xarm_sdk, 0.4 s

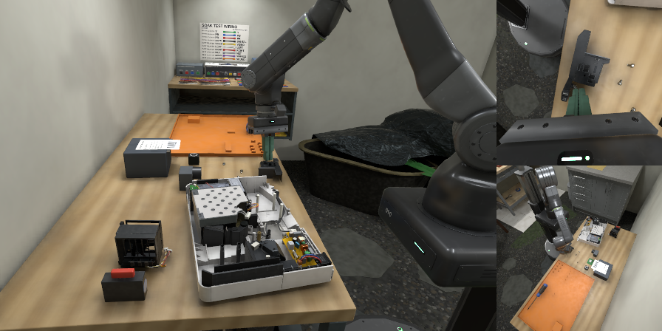R 444 -306 37, -6 15 -99, 94 35 0, 1. Camera 566 523 379, -7 -91 -41, -100 6 5
arm.set_servo_cartesian([443.7, -306.2, 37.2, -180.0, -9.3, 110.4])
arm.set_gripper_position(4)

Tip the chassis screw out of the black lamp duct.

arm.set_servo_cartesian([444.5, -306.2, 43.6, -179.9, -9.4, 110.4])
arm.set_gripper_position(151)
